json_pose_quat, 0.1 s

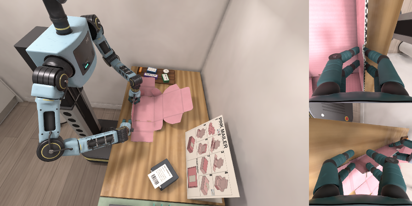R 324 -166 50, -3 64 -77, -2 77 64, 26, tips 18 -21 131, 19 21 131, -19 21 131, -19 -21 131. L 334 63 37, -10 -1 -99, -99 -3 10, 0, tips 19 5 130, 19 -8 130, -19 -7 130, -19 6 130. Base. Camera 481 -644 950, 1 61 -79, 100 6 6
{"right": {"position": [0.324, -0.166, 0.050], "rotation": [0.012, 0.015, -0.939, -0.342], "gripper": 0.026, "thumb": [0.018, -0.021, 0.131], "index": [0.019, 0.021, 0.131], "middle": [-0.019, 0.021, 0.131], "ring": [-0.019, -0.021, 0.131]}, "left": {"position": [0.334, 0.063, 0.037], "rotation": [0.038, 0.716, -0.696, -0.034], "gripper": 0.000, "thumb": [0.019, 0.005, 0.130], "index": [0.019, -0.008, 0.130], "middle": [-0.019, -0.007, 0.130], "ring": [-0.019, 0.006, 0.130]}, "base": [0.000, 0.000, 0.000]}

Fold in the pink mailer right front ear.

{"right": {"position": [0.365, -0.152, 0.052], "rotation": [0.011, 0.014, -0.940, -0.341]}, "left": {"position": [0.334, 0.064, 0.036], "rotation": [0.038, 0.716, -0.696, -0.036], "thumb": [0.019, -0.016, 0.118], "index": [0.019, 0.021, 0.111], "middle": [-0.019, 0.021, 0.111], "ring": [-0.019, -0.023, 0.111]}}
